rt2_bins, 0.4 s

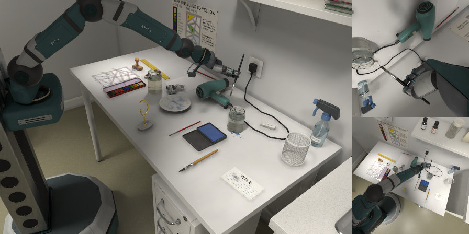R 833 -180 215, 70 -70 -16, 54 66 -52, 3, tips 16 36 124, 24 54 126, 7 54 125. Base. Camera 255 -1044 717, 28 76 -58, 94 -34 1

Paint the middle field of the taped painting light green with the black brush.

0 143 98 118 140 102 113 255 128 128 128 128 128 128 128 128 128 128 128 128
